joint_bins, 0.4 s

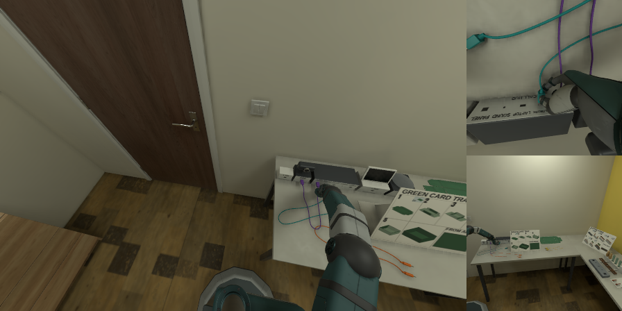R joints -68 79 55 9 -152, 378 716 58, 60 73 -32, -42 -4 -90, 0, tips 19 58 116, 26 77 126, 5 41 64. Torso joints 735. Base. Head 100 54. Camera -73 245 877, -10 58 -81, 98 17 0

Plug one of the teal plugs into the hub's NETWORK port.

128 133 117 134 128 0 128 128 128 128 128 128 128 128 128 128 128 128 128 128 128
